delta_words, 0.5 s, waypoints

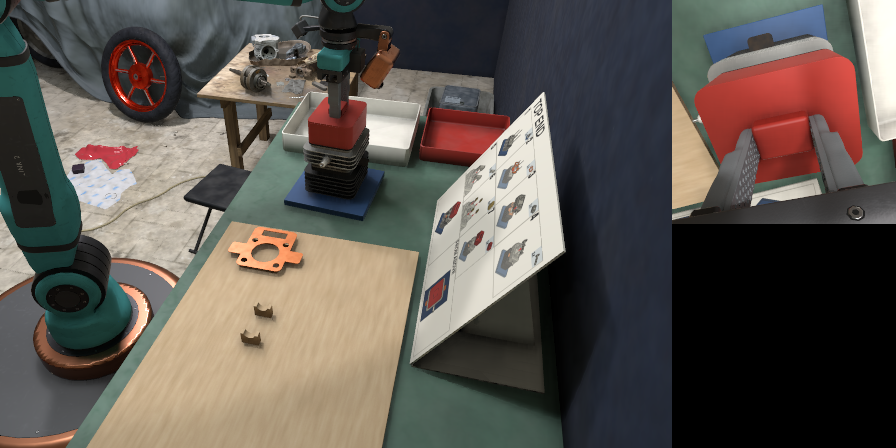R 6 467 934, 0 100 0, 32 0 95, 40. Camera 1442, 0 63 77, 100 0 0

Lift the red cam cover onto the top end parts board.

R left 1 up 32 near 2 ccw 1 close 40
